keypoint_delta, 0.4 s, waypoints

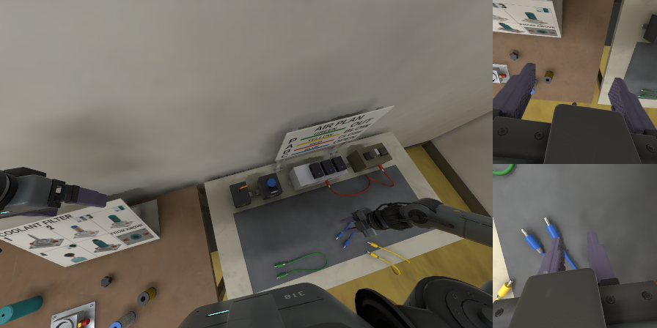R 442 772 10, -30 95 -11, -36 0 93, 31. L -374 367 47, 0 100 0, 98 0 19, 94. Base. Head -11 69. Camera 857, 0 93 36, 100 0 0

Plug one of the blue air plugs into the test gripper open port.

R503520474519499486496500474 L500500500 B500500500
